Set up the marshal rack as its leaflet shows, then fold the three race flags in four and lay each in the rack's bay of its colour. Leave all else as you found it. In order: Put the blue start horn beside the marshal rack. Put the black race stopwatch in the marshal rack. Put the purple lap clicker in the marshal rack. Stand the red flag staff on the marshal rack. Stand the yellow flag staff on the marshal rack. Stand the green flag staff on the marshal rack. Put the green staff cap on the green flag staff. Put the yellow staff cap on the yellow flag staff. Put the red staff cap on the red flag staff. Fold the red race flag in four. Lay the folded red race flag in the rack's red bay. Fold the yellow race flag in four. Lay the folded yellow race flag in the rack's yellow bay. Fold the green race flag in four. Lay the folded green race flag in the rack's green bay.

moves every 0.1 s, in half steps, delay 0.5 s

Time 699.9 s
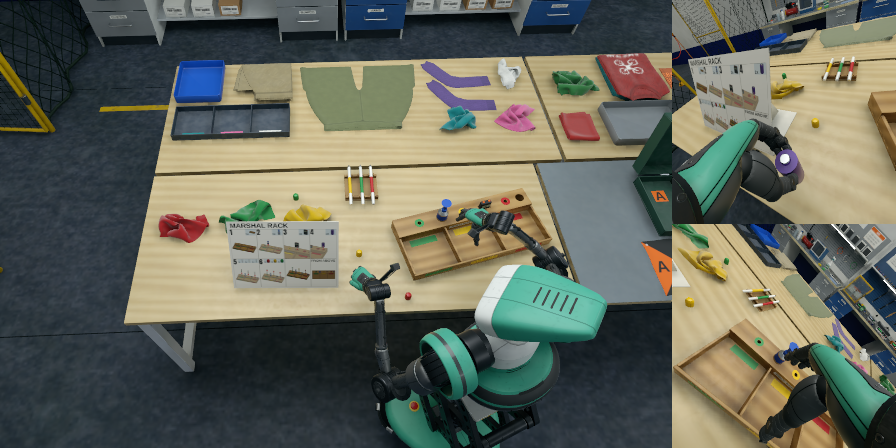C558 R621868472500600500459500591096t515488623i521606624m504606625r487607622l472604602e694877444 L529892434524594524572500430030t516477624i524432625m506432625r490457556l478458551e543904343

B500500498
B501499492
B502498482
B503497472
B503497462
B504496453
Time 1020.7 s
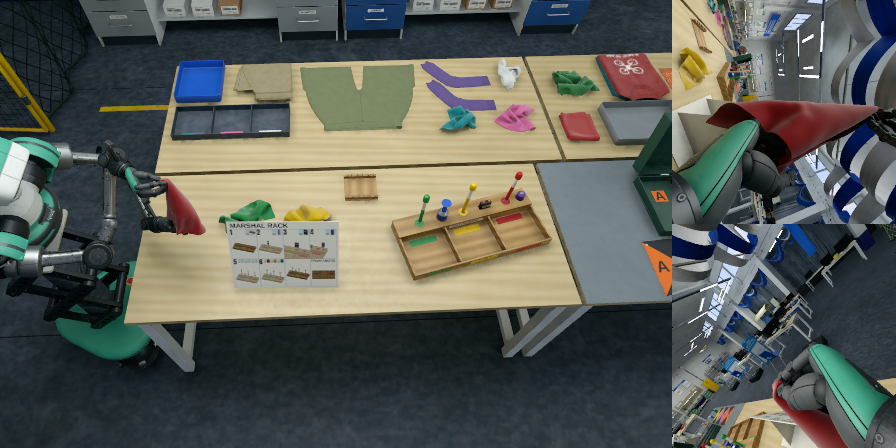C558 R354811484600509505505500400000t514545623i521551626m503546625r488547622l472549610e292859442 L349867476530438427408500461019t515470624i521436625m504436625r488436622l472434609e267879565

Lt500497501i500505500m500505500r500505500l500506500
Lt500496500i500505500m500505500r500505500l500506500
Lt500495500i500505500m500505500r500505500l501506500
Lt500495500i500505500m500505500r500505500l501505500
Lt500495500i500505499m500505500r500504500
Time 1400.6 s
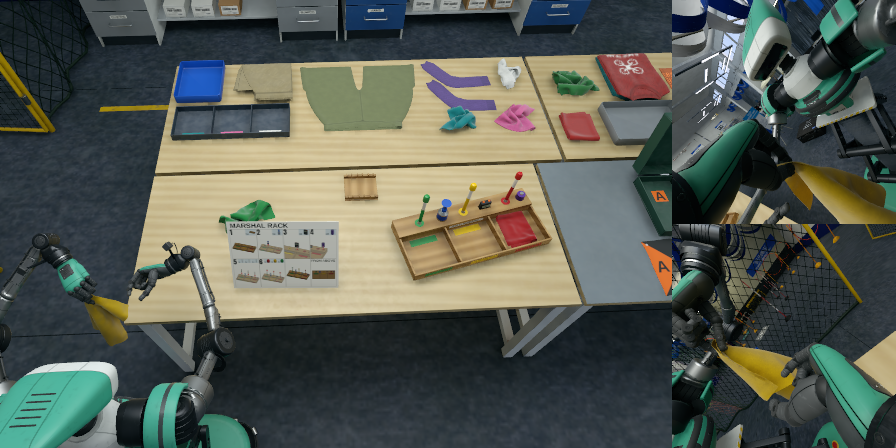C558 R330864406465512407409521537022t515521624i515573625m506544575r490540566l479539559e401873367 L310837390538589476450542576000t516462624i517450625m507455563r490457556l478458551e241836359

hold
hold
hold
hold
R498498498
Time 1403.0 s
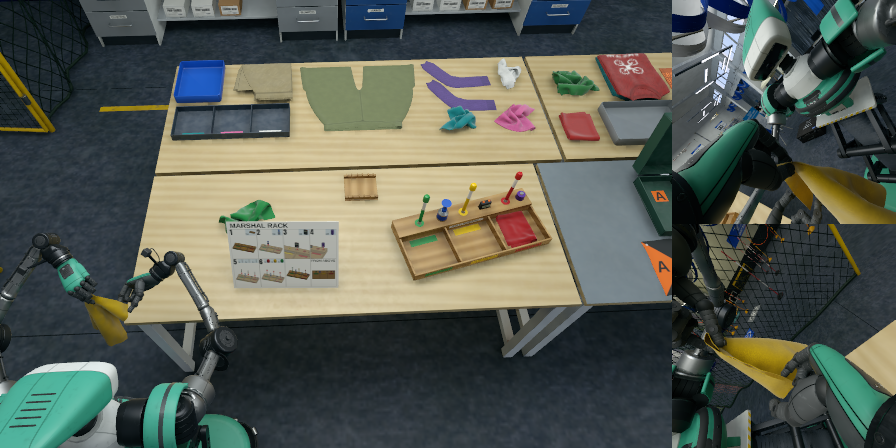C558 R324864395474514404412537529022t515521624i515572625m506544575r490540566l479539559e403873366 L310837390538589476450542576000t516462624i517450625m507455563r490457556l478458551e241836359

Rt500506499i500494499r500500499
Rt501514496i502486496m500500497r500500497l500500498
Rt499500500i500499500m500500501r500500501l500500501
Rt500506499i500494499m500500499r500500499l500500499
Rt499493503i498507503m500500502r500500502l500500501
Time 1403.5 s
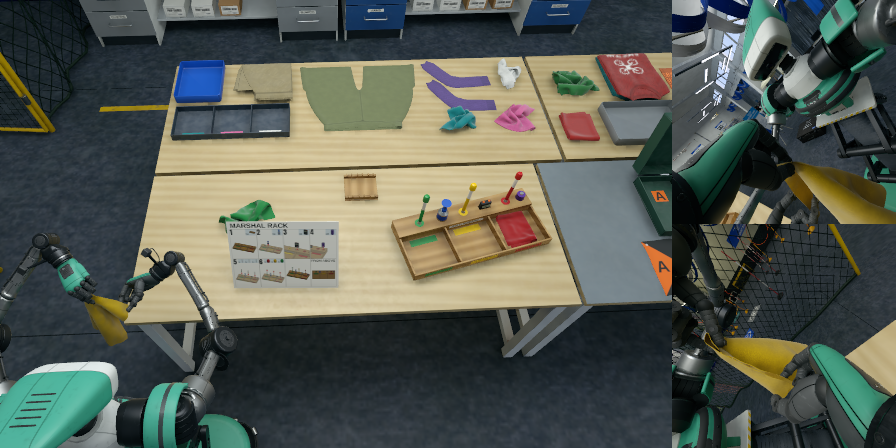C558 R324864395474514404412537529009t516529623i516564624m506544574r490540566l479539559e403873366 L310837390538589476450542576000t516462624i517450625m507455563r490457556l478458551e241836359

Rt500500501i499500500
Rt501514495i502487495m500500499r500500499l500500499
Rt500503501i500498501m500500501r500500501l500500501
Rt499501501
Rt500504499i500498499m500500501r500500501l500500501
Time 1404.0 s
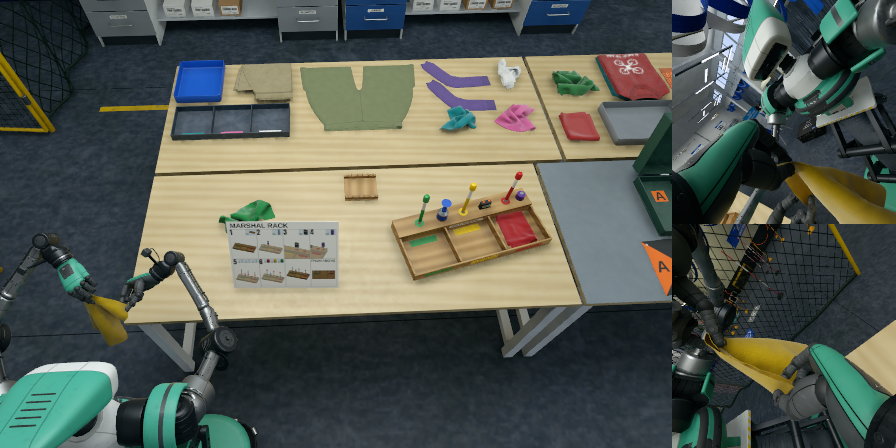C558 R324864395474514404412537529000t516536623i516557624m506544573r490540565l479539559e403873366 L310837390538589476450542576000t516462624i517450625m507455563r490457556l478458551e241836359

Rt502522491i504480490m500500497r500500497l500500498
Rt505533483i507468482l501500497
Rt500501500i500499500m500500501r500501500l501500500
Rt501514494i502486494m500500499r500501500l501500500
Rt503528486i505473485m500500497r500501498l500501498
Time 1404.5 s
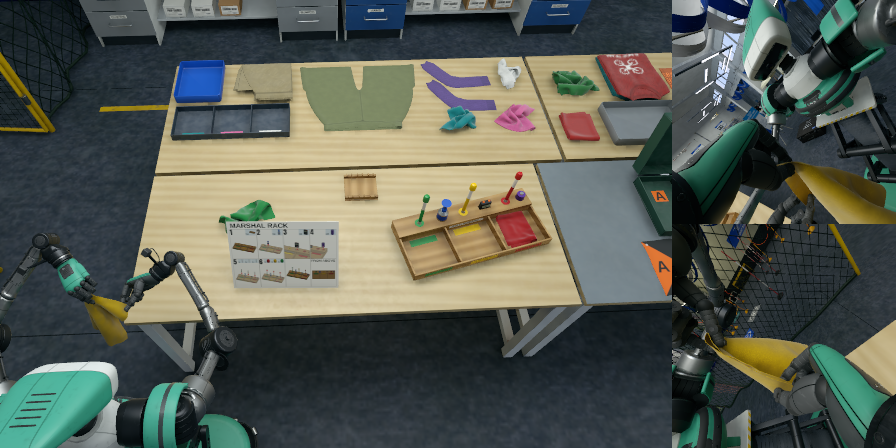C558 R324864395474514404412537529000t515538624i516557625m506544574r490540566l479539560e403873366 L310837390538589476450542576000t516462624i517450625m507455563r490457556l478458551e241836359

Rt505532483i507469482m500500497l500500497
Rt504532483m500500497r500500497
Rm500500497r500500497l500500498
Ri507469481l500501498
Rt505532482i507468481m500500497r500500497l500501498
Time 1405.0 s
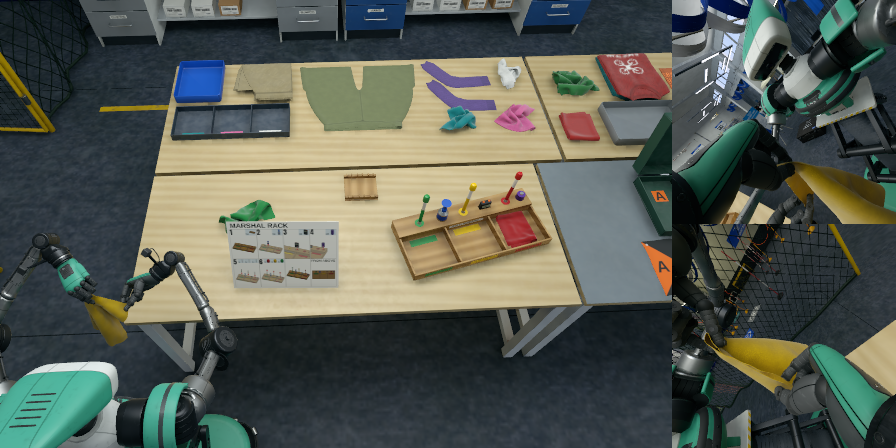C558 R324864395474514404412537529000t515541623i516554624m506544572r490541564l479539558e403873366 L310837390538589476450542576000t516462624i517450625m507455563r490457556l478458551e241836359

Rm500500497l500501498
Rm500500497r500501497l500501498
Rm500500497l500501498
Rm500501498
Rr499501499
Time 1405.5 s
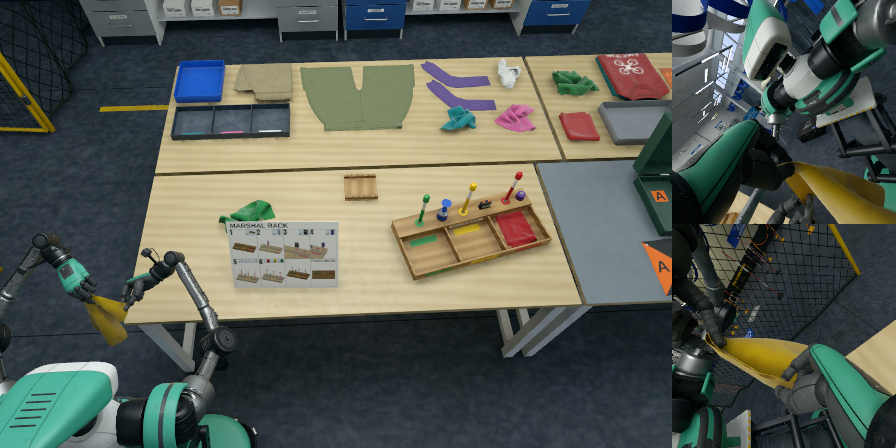C558 R324864395474514404412537529000t515542623i516554624m507544567r490541560l479540554e403873366 L310837390538589476450542576000t516462624i517450625m507455563r490457556l478458551e241836359

hold
Rr500501499
hold
hold
hold
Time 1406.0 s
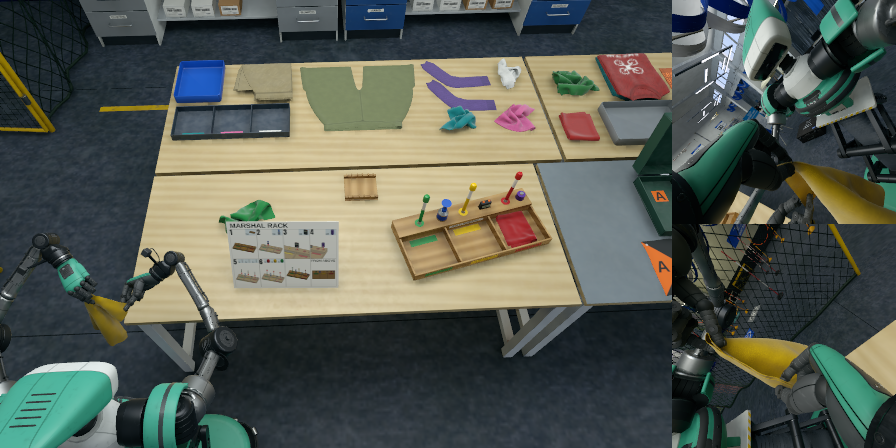C558 R324864395474514404412537530000t515542623i517554624m507545563r490542557l478542551e403873366 L310837390538589476450542576000t516462624i517450625m507455563r490457556l478458551e241836359

hold
hold
hold
hold
hold
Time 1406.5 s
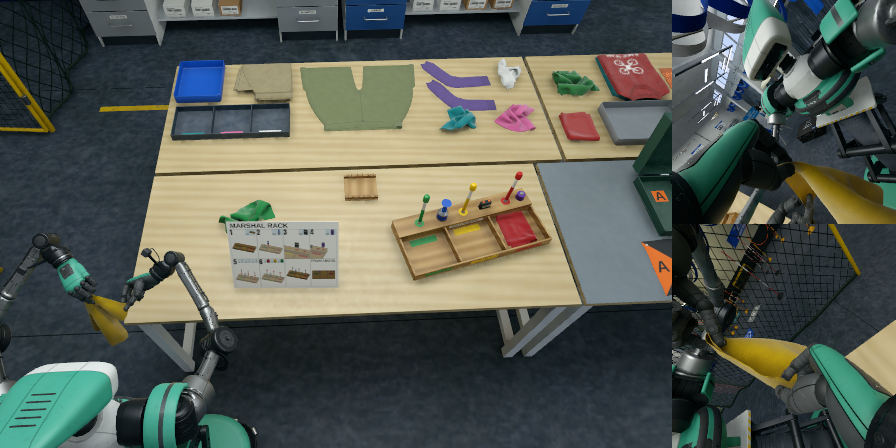C558 R324864395474514404412537529000t515542623i517554624m507545563r490543556l478542551e403873366 L310837390538589476450542576000t516462624i517450625m507455563r490457556l478458551e241836359

hold
hold
hold
hold
R508490500508508498500
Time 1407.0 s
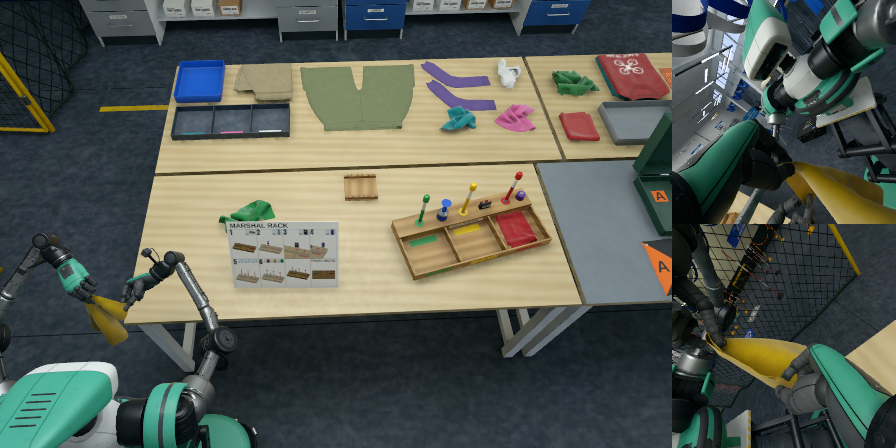C558 R324864395474514404412537529000t515542623i517554624m507545563r490543556l478542551e403873366 L310837390538589476450542576000t516462624i517450625m507455563r490457556l478458551e241836359

R514482503518518499500
R520476503524522501500
R520478501524522501500
R520478501522522501500
R518478499522524501500
R518478499522524501500
R520478499522522501500
R520478501522522501500
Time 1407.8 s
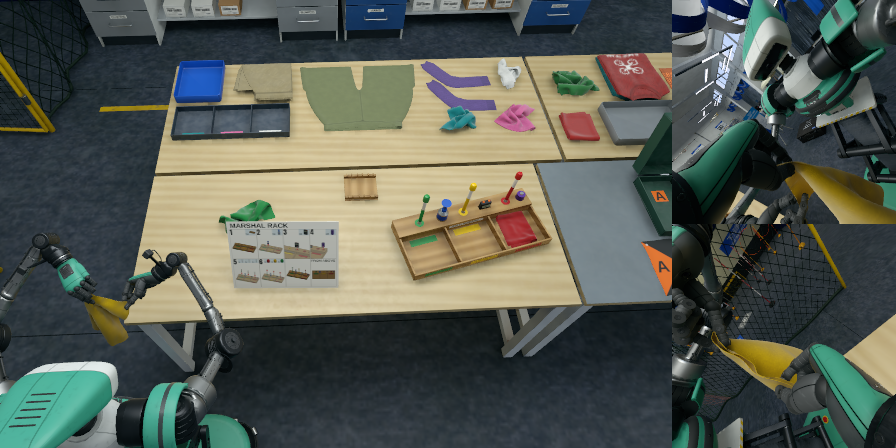C558 R326862396465523409415533541000t515542623i517554624m507545563r490543556l478542551e409874365 L310837390538589476450542576000t516462624i517450625m507455563r490457556l478458551e241836359

R518478501522522499500
R514474499520524493500
R512472497517524487500
R510472495515526483500
R508472494515526481500
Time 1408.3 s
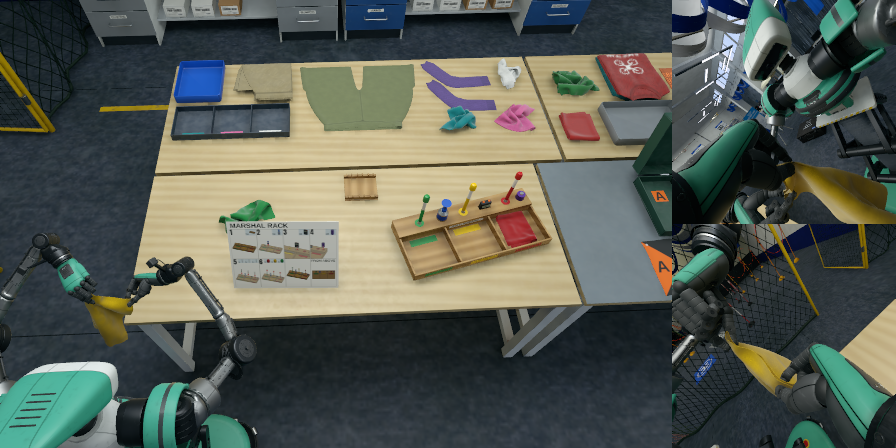C558 R331857396448540424426522563000t515542623i517554624m507545563r490543556l478542551e421874360 L310837390538589476450542576000t516462624i517450625m507455563r490457556l478458551e241836359

R508472494513526481500
R508472494513526481500
R508472496515526481500
R508472494515526481500
R508472494515526481500
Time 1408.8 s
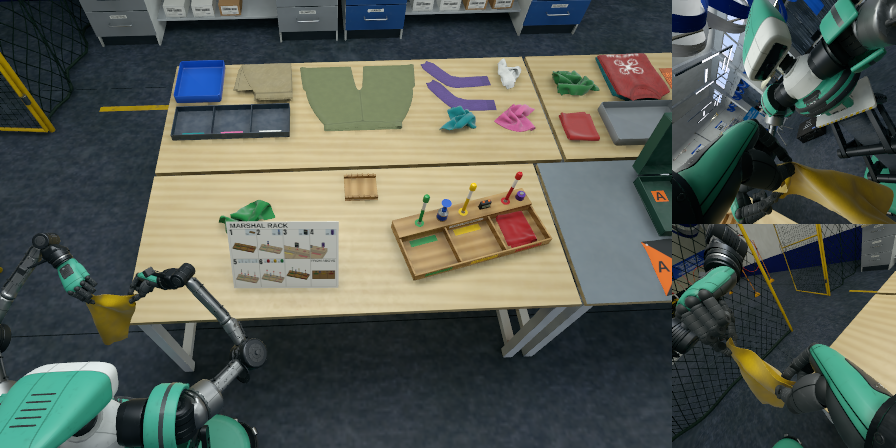C558 R334851397438555445442515580000t515542623i517554624m507545563r490543556l478542551e430871357 L310837390538589476450542576000t516462624i517450625m507455563r490457556l478458551e241836359

R506472494515526481500
R506472494515524481500
R506472492515524481500
R506472492515526483500
R504474494513524483500
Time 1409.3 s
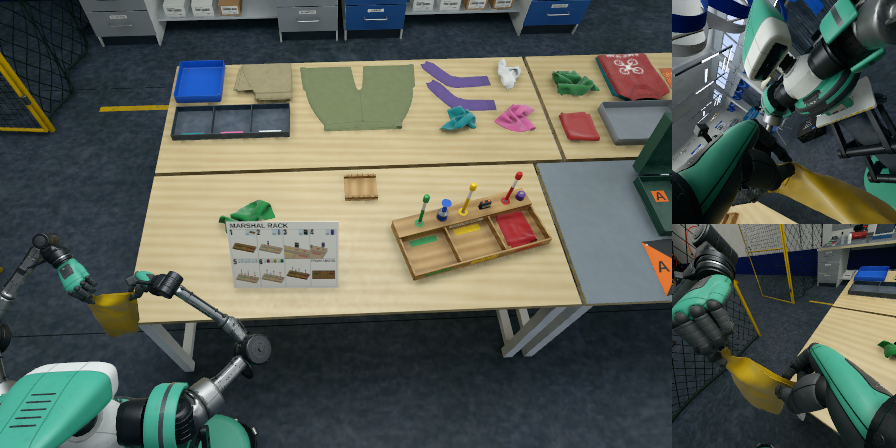C558 R336845397438572467465512593000t515542623i517554624m507545563r490543556l478542551e434861358 L310837390538589476450542576000t516462624i517450625m507455563r490457556l478458551e241836359

R502484496509516488500
hold
hold
hold
hold
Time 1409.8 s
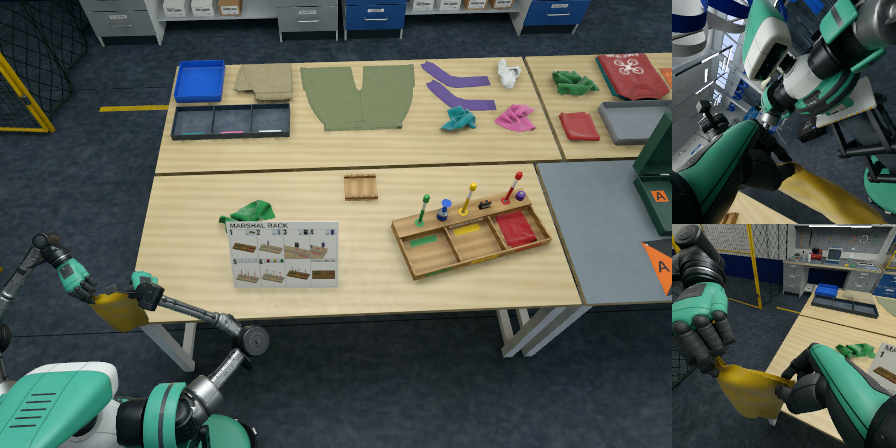C558 R338839396446584491488503599000t515542623i517554624m507545563r490543556l478542551e433851362 L310837390538589476450542576000t516462624i517450625m507455563r490457556l478458551e241836359

hold
hold
hold
hold
hold
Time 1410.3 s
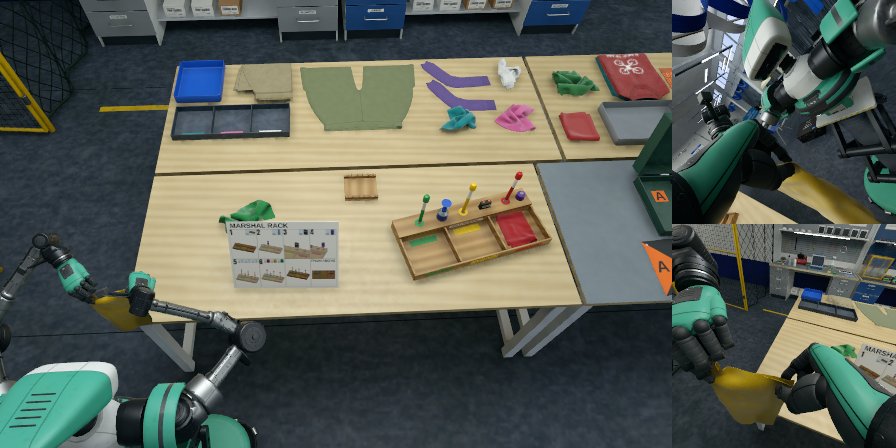C558 R339837396450587498495500600000t515542623i517554624m507545563r490543556l478542551e431848364 L310837390538589476450542576000t516462624i517450625m507455563r490457556l478458551e241836359

Lt504464481i507533479
Lt502477489i504520489m500501503r500501502l501501502
Lt500497497i500498498m500502507r500502507l501502506
Lt499509500i498485500m500501507r500502506l501502505
Lt499511500i498484500m500500505l500501506
Lt499512501i498485501m500500503r500500502
Lt500505501i499494501r500500502l500501502
Li500500501m499500502r500500502l500500501
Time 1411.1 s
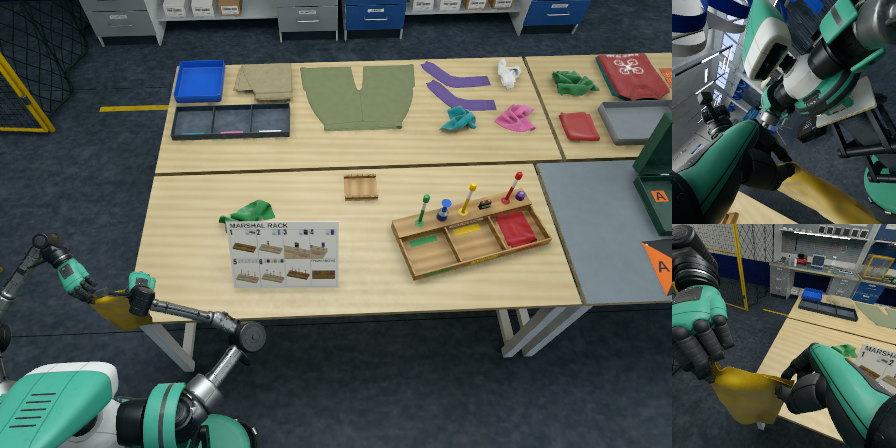C558 R339837396450587497495500600000t515542623i517554624m507545563r490543556l478542551e431848364 L310837390538589476450542576000t516463624i517449625m507456564r490458557l479459552e241836359

L498496500500498502500t500502500i500499500m499500502r500500502l500500501
L490488499502488508500r500500502
L480480497501478514500i500498500m500499502
R500498498 L476474497501474518500t500504500i500496500r500500501
L476476497499472516500i500496500e473476479
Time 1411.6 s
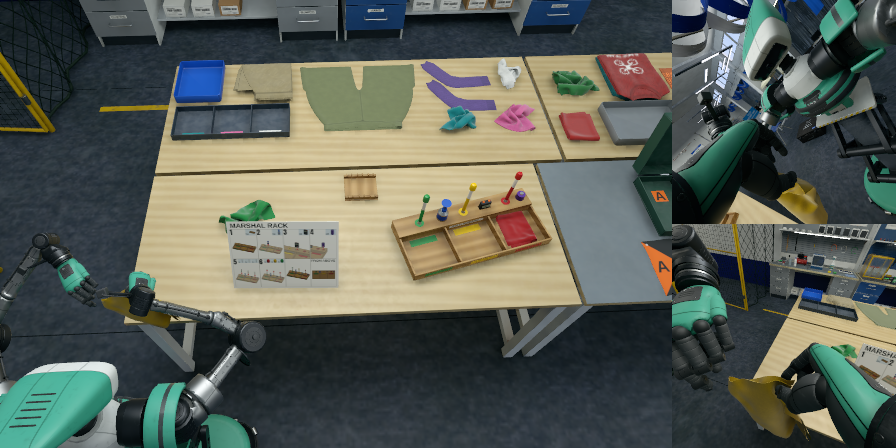C558 R339837396450587497495500600000t515542623i517554624m507545563r490543556l478542551e431848364 L310837390538589476450542576014t515474624i515432625m507457572r490460564l479461559e241836359

L484488499497470512500t501503500e469484474
Re504494498 L488500501493466510500t501502500e467494472
L490504501492466508500i500499500e469500472
L490502501492466506500t500502500
L490504499494464506500
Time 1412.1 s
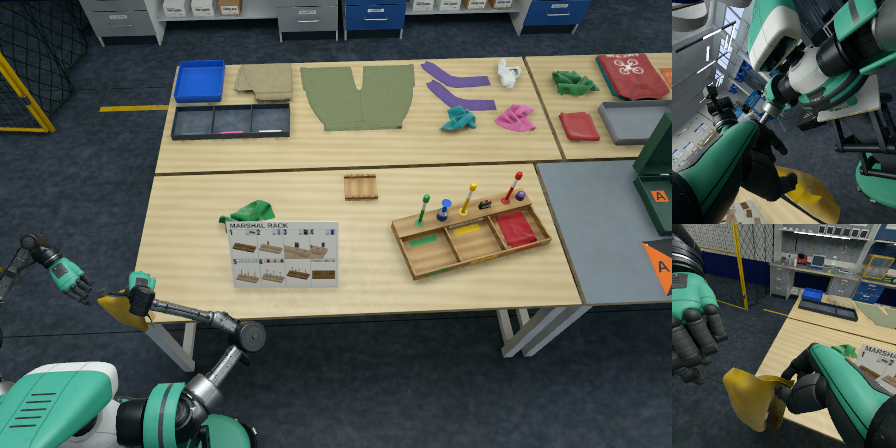C558 R339837396450587497495500600000t515542623i517554624m507545563r490543556l478542551e431848364 L306833390532593482436536568019t514477624i515429625m506456574r490460566l479461560e238833356

L488504499494464508500i500499500
L488502501492464508500
L490502501492466506500i500499500
L490504501494466506500
L490502499494466508500t500501500i500499500
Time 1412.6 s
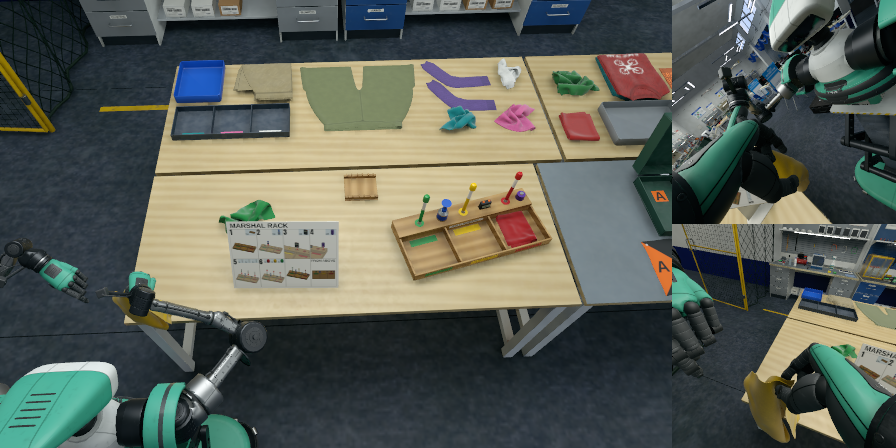C558 R339837396450587497495500600000t515542623i517554624m507545563r490543556l478542551e432847364 L303833390530594485417533544023t515480624i515427625m506456574r490460566l479461560e230831350

L490502499494464508500
L490502501492464508500e478492467
L488504501492464506500t500501500e480490467
L488504501494466508500t500501500i500499500
L488500499494466508500
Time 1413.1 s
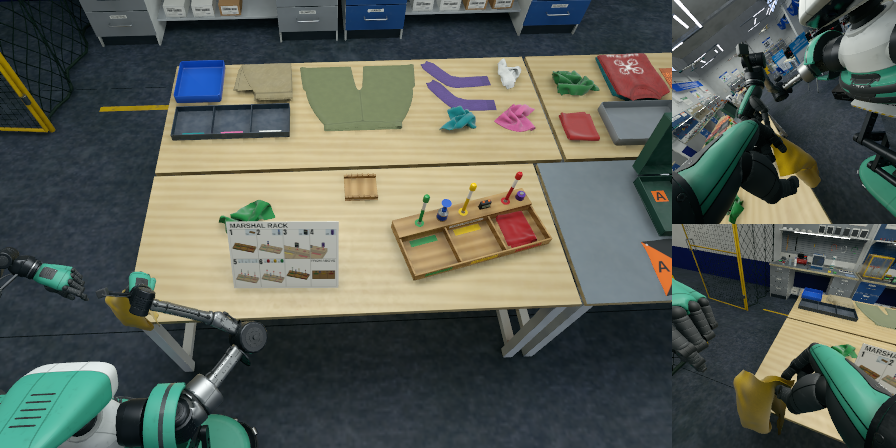C558 R339837396450587497495500600000t515542623i517554624m507545563r490543556l478542551e432847364 L300834391528595488405529514025t515480624i515426625m506456574r490460566l479461560e223832342

L490504499494464508500t500501500
L490504501494464506500
L490506503492466506500
L492512504488468497500
L494516502488468491500
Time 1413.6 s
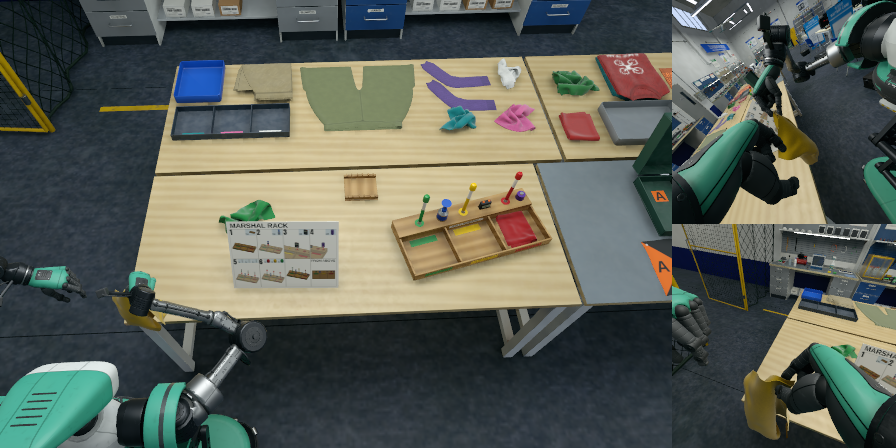C558 R339836396450587497495500600000t515542623i517554624m507545563r490543556l478542551e432847364 L297835391525596490404523482026t515482624i515425625m506456574r490460566l479461560e218830334

L494518502487468487500
L494518500487470487500
L494518502487470487500
L494520502487470487500
L494520504487468487500
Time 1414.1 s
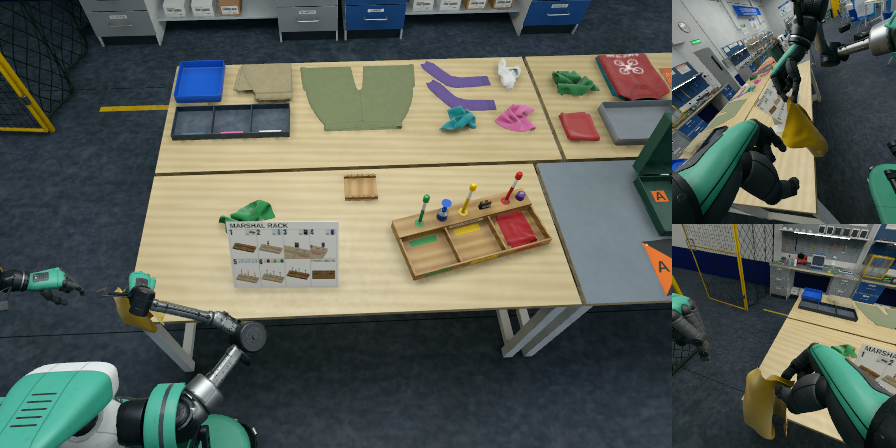C558 R339837396450587497495500600000t515542623i517554624m507545563r490543556l478542551e432847364 L295837391526596489414518453027t515482624i515424625m506456574r490460566l479461560e215830328

L496520504487468487500
L496516502487470487500
L496518500487470487500
L494518500487468487500
L496520500487468487500
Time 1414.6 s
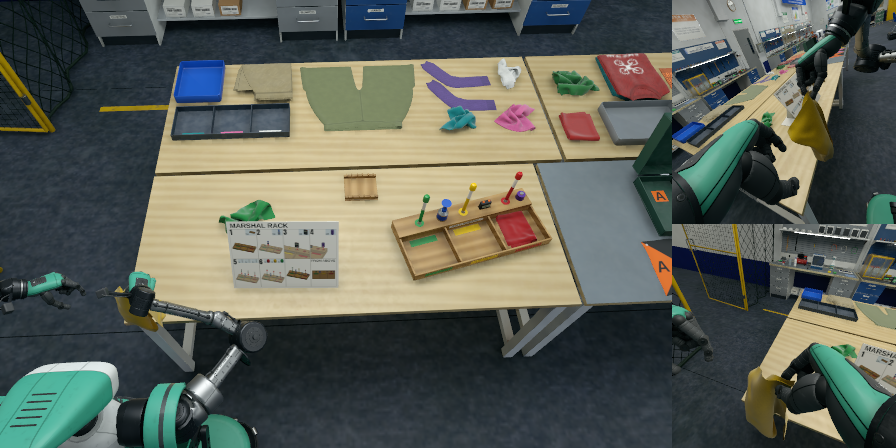C558 R339837396450587497495500600000t515542623i517554624m507545563r490543556l478542551e432847364 L294842392540591487432520429027t515482624i515424625m506456574r490460566l479461560e212833319

L496520500487470487500
L496520500487470487500
L494520502487470487500
L494520502487468487500
L494520502487468487500
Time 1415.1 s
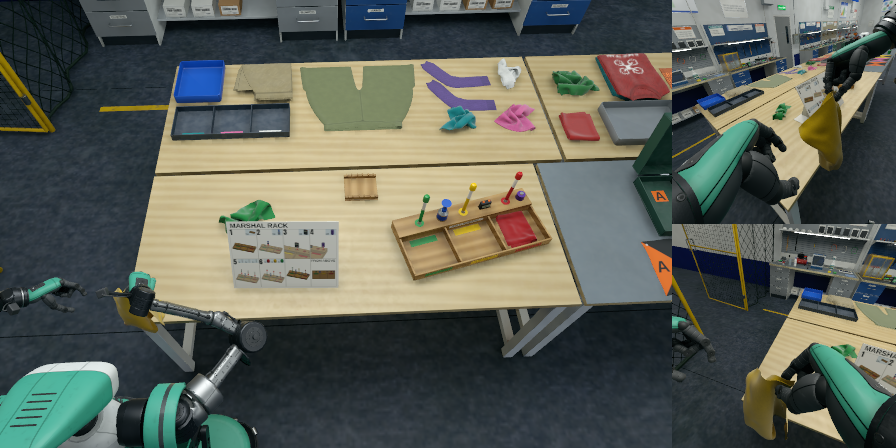C558 R339837396450587497495500600000t515542623i517554624m507545563r490543556l478542551e432847364 L293846392553584489457516411027t515482624i515424625m506456574r490460566l479461560e209835312

L496520500487470487500
L496520500487470487500
L498516500489472489500
L498508500492482494500
L500502500
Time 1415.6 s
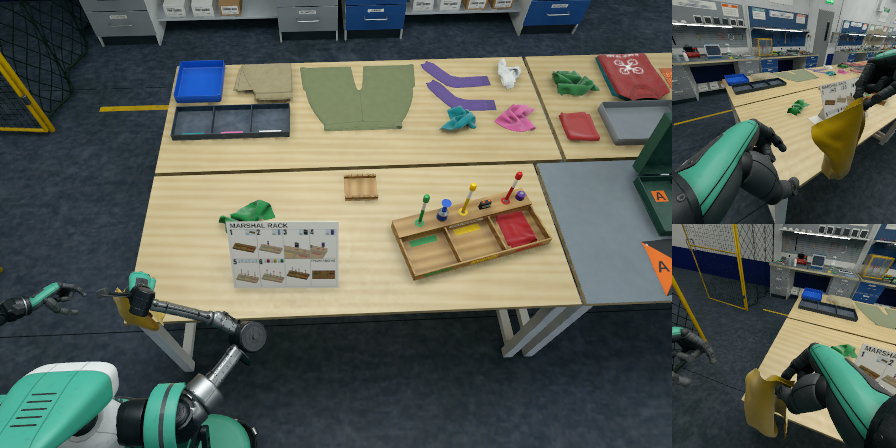C558 R339837396450587497495500600000t515542623i517554624m507545563r490543556l478542551e432847364 L292851393565576496484508402027t515482624i515424625m506456574r490460566l479461560e208836305

hold
hold
hold
hold
hold
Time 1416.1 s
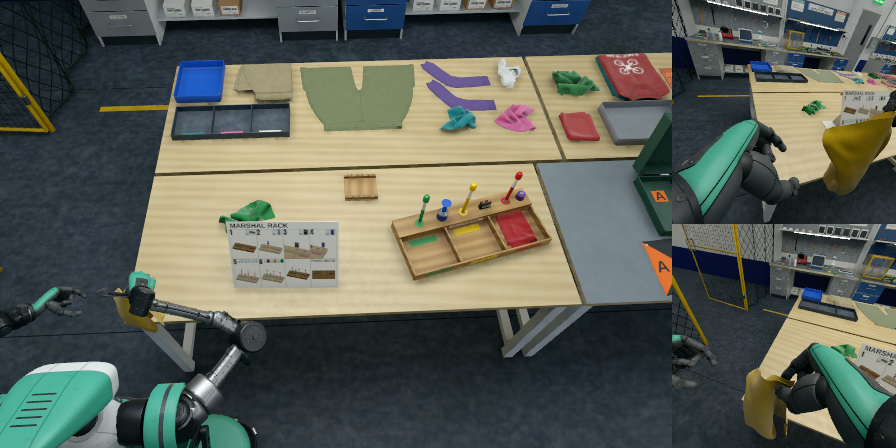C558 R339837396450587497495500600000t515542623i517554624m507545563r490543556l478542551e432847364 L292855394571570504505500400027t515482624i515424625m506456574r490460566l479461560e208837300

R500500500500488500500
R500498502500476500500
R500498502500470500500
R502500502500470500500
R502500502500470500500
R500500502500472500500
R498500502500472500500
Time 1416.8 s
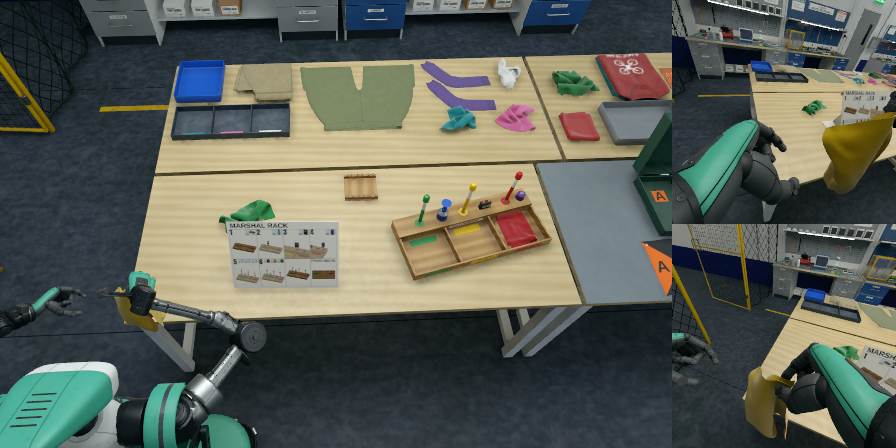C558 R339837396450587495490500599000t515542623i517554624m507545563r490543556l478542551e432848364 L292855394571570503505500400027t515482624i515424625m506456574r490460566l479461560e208837300

R498500502500470502500t505531483
R500500502500470502500
R500500502500470500500
R500498502500470500500
R500498502500470500500
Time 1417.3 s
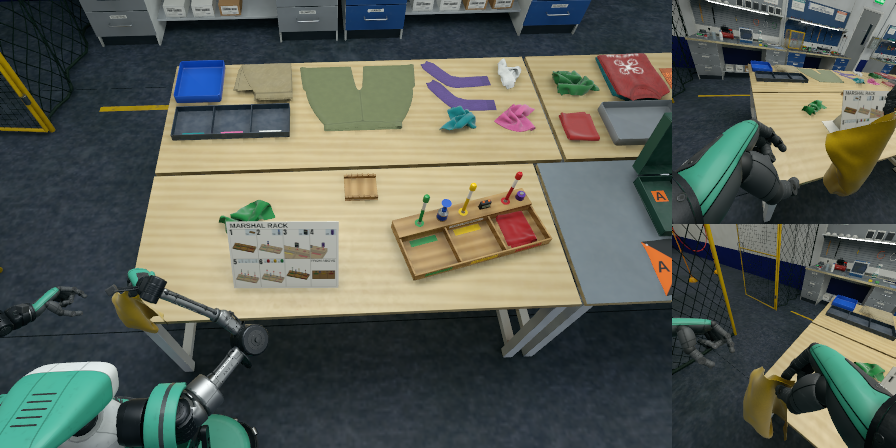C558 R339837396454587482465500594000t515543623i517554624m507545563r490543556l478542551e432851363 L292855394571570503505500400027t515482624i515424625m506456574r490460566l479461560e208837300

R498500500500470500500
R498500500500470500500
R498500502500472500500
R498500502500474500500
R498500502500482500500
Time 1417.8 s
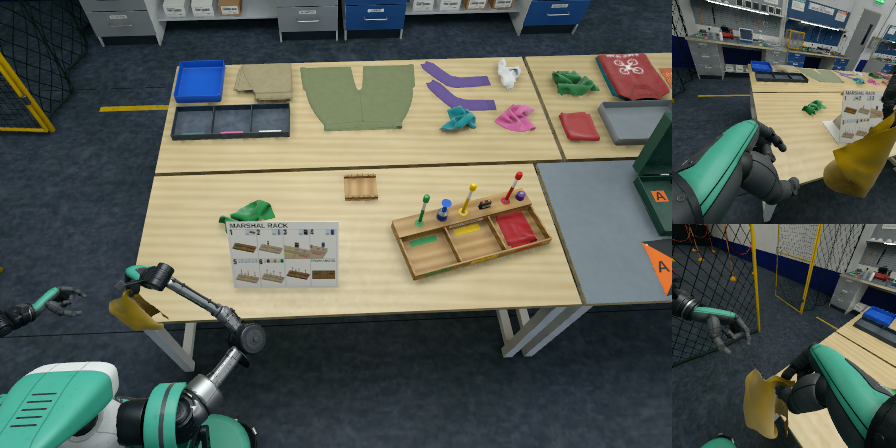C558 R339837396459587471441500581000t515543622i517554624m507545563r490543556l478542551e430853364 L292855394571570503505500400027t515482624i515424625m506456574r490460566l479461560e208837300

hold
hold
hold
hold
hold
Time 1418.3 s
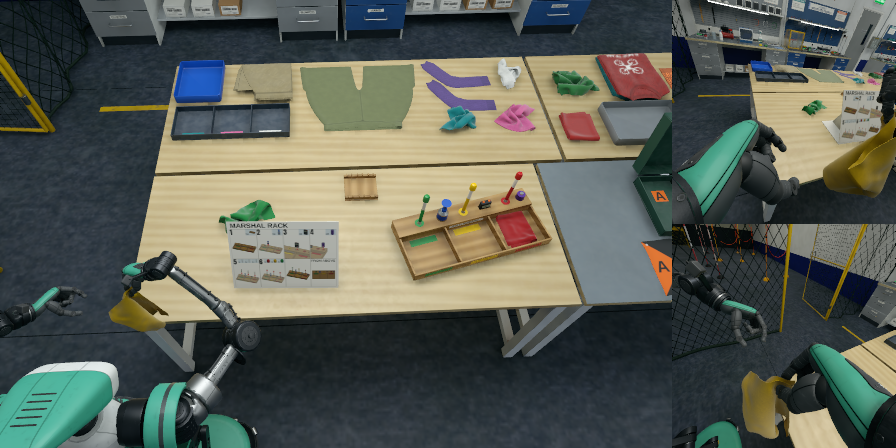C558 R339837396468587462423500564000t515543622i517554624m507545563r490543556l478542551e426854366 L292855394571570503505500400027t515482624i515424625m506456574r490460566l479461560e208837300

hold
hold
hold
hold
L514496497490504497500
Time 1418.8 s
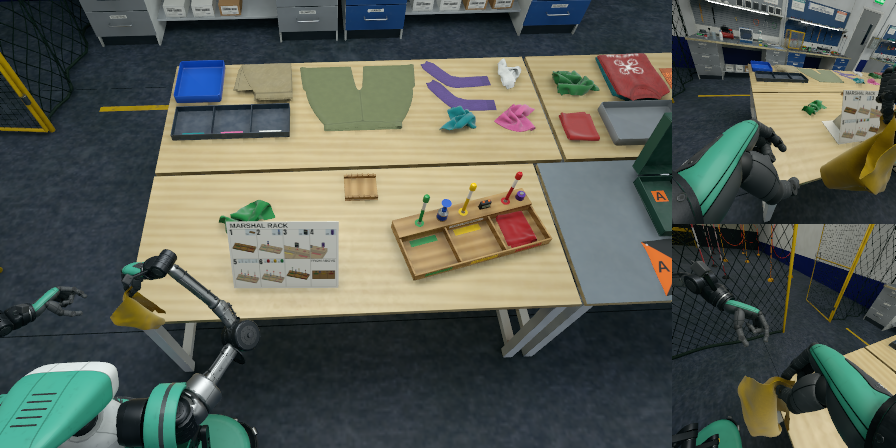C558 R338837396468587461422500563000t515543622i517554624m507545563r490543556l478542551e425854367 L292855394571570503505500400027t515482624i515424625m506456574r490460566l479461560e208837300

L528492495480508495500
L536490494474512495500
L536492494474512495500e505488548
L536492494474510495500
L534490494474510493500
L534494492474510493500
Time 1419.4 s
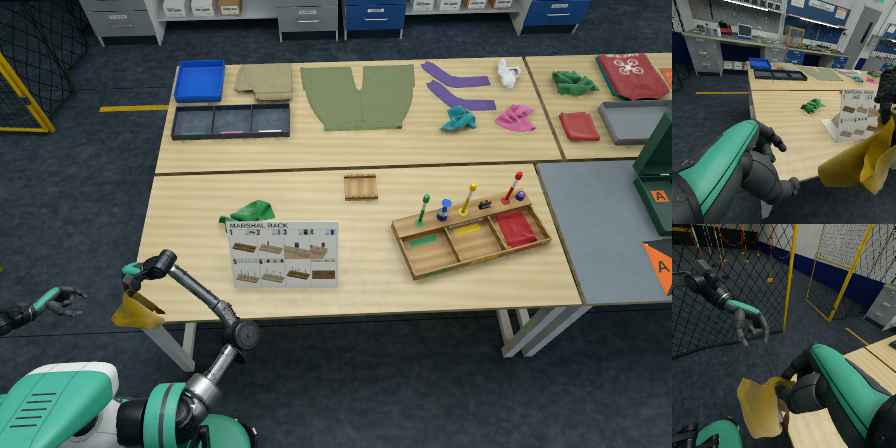C558 R338837396468587461422500563000t515543622i517554624m507545563r490543556l478542551e425854367 L294854393572570499503495400027t515482624i515424625m506456574r490460566l479461560e208837301

L536492494474510495500
L536492494474510495500
L536490494474510495500t500499500i500501500e516490547
Re502498502 L536490494474510493500e518488543
L536488494474510493500
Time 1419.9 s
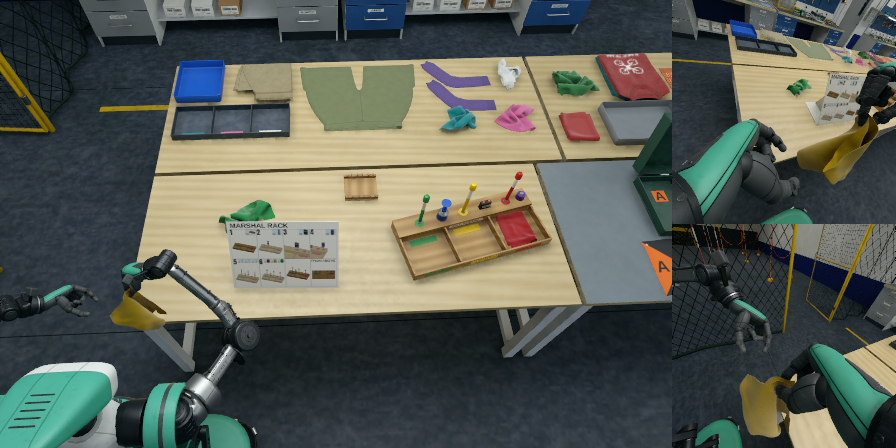C558 R338837396468587461422500563000t515543622i517554624m507545563r490543556l478542551e425853366 L303852391574563477493473404027t515482624i515424625m506456574r490460566l479461560e210835314

L534488494474510493500
L532494492476510495500
L520496495484506495500t500501500
L508498498
hold
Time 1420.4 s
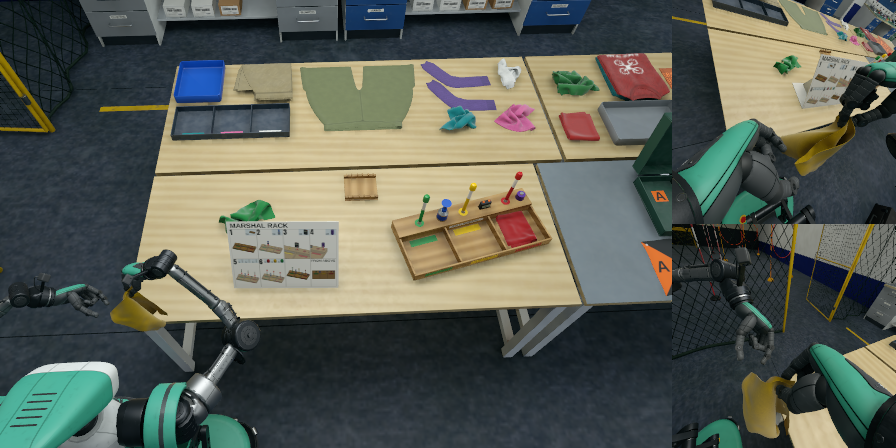C558 R338837396468587461422500563000t515543622i517554624m507545563r490543556l478542551e425854367 L312849388575551457483453414026t515481624i515425625m506456574r490460566l479461560e214833326

hold
hold
hold
hold
hold
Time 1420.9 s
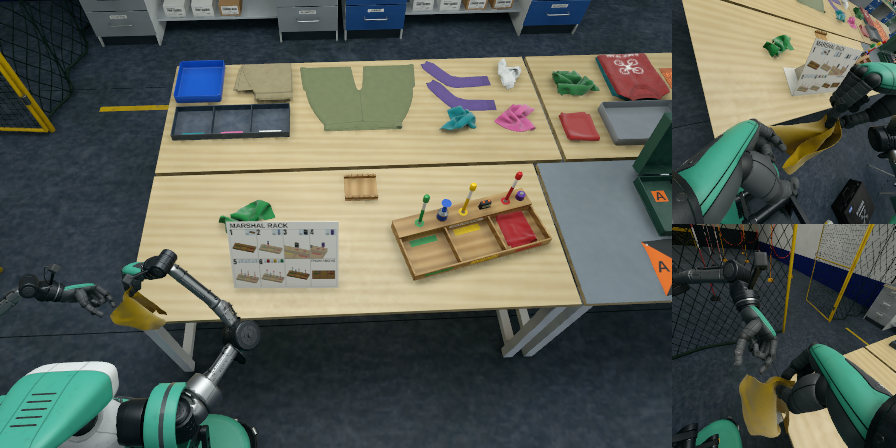C558 R338837396468587461422500563000t515543622i517554624m507545563r490543556l478542551e425853367 L317848387574542447477442422027t515482624i515425625m506456574r490460566l479461560e217833333

hold
hold
hold
hold
L508504492
L517510485
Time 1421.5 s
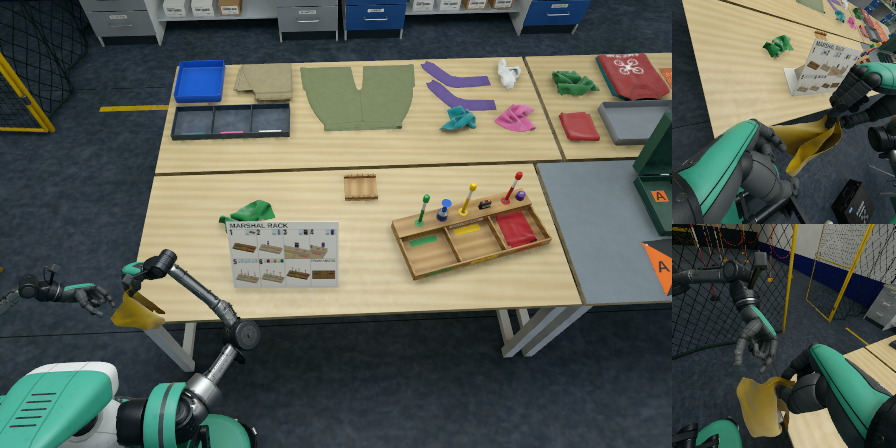C558 R338837396468587461422500563000t515543622i517554624m507545563r490543556l478542551e425853367 L317848387574542447477442422027t515482624i515425625m506456574r490460566l479461560e217833333

L523514481
L523512481
L523512483
L523512483
hold
L506502494
hold
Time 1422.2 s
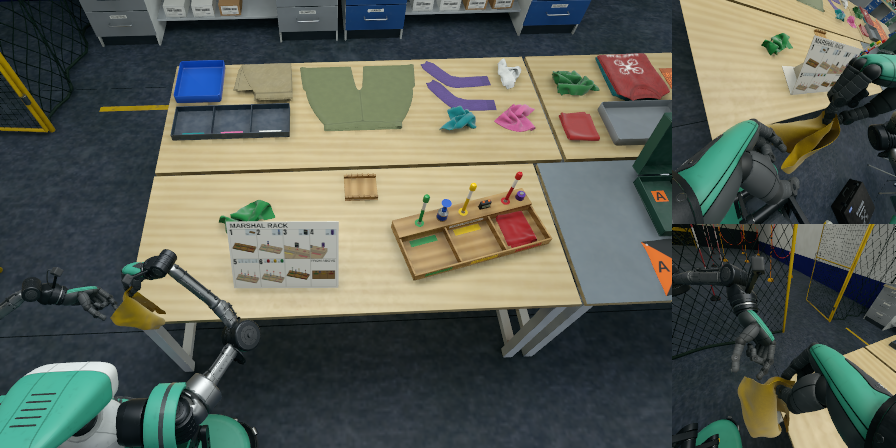C558 R338837396468587461422500563000t515543622i517554624m507545563r490543556l478542551e425853367 L320849385574542447477442422027t515482624i515425625m506456574r490460566l479461560e217833333

Lt500496500i500505500
hold
Lt500496500i500505500
Lt500496500i500504500
hold
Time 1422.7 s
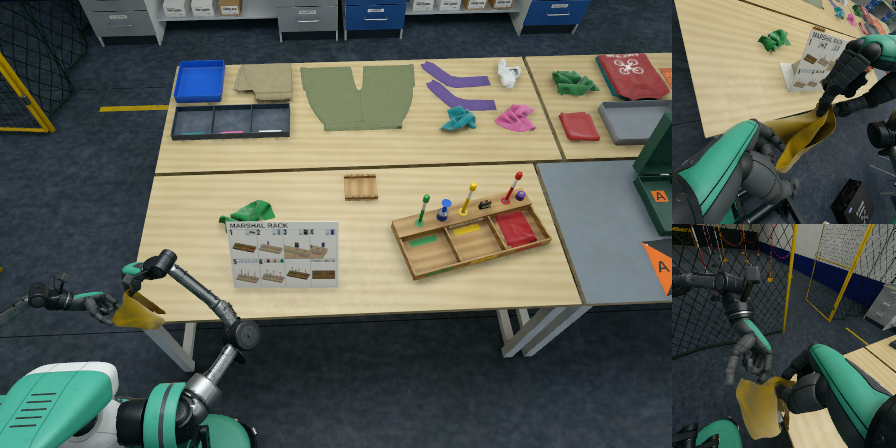C558 R339837396468587461422500563000t515543622i517554624m507545563r490543556l478542551e425853367 L324852382574542447477442422027t515482624i515425625m506456574r490460566l479461560e218833334

Lt500497500
Li500503499
Lt501491498i501511497m500500498r500500498l500500498
Lt500501500i499500500m500501500r500500501l501500500
Lt500494499i500505499m500500499r500500499l500500499
